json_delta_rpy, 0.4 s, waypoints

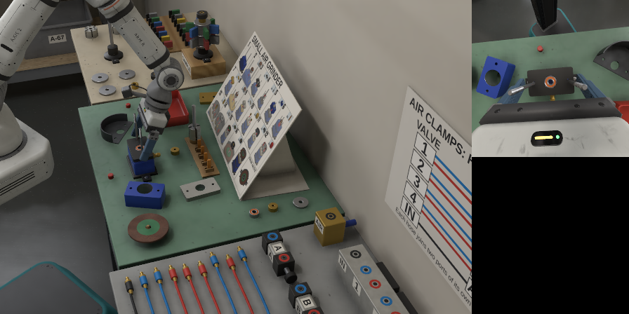R 339 -255 76, -37 20 -91, 49 87 -1, 106. Base. Camera -528 -1378 1128, 59 52 -62, 67 -74 1

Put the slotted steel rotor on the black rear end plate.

{"arm": {"position": {"x": 3.3, "y": -0.1, "z": 87.0}, "rotation": {"roll": 0.3, "pitch": -0.6, "yaw": 0.0}}, "base": {"forward": 0.2, "left": 0.0, "turn_left": 0.0}}
